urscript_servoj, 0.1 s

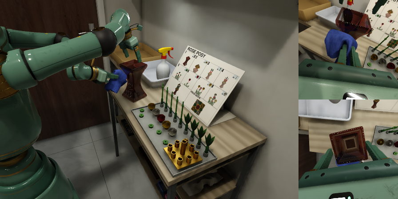R joints 108 9 -92 61 -126 96 -161, 656 -46 1043, 33 3 -94, 9 -100 -1, 94. L joints 90 0 -103 101 62 -128 154, 535 -51 970, 91 8 -41, 9 -100 0, 11. Torso joints 292. Base. Camera 102 -850 1393, 54 65 -53, 77 -64 1
servoj([1.8805, 0.1556, -1.6034, 1.0601, -2.1916, 1.6745, -2.8131]) # right
rq_move(37) # right
servoj([1.5707, -0.0013, -1.8001, 1.7709, 1.0777, -2.2370, 2.6883]) # left
rq_move(230) # left
set_torso([0.292])
set_base([0.000, 0.000, 0.0000])

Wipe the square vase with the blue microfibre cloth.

servoj([1.8310, 0.1552, -1.5837, 1.0563, -2.2334, 1.6562, -2.8026]) # right
servoj([1.5834, 0.0074, -1.8067, 1.7571, 1.0565, -2.1896, 2.6583]) # left
rq_move(240) # left
set_torso([0.294])
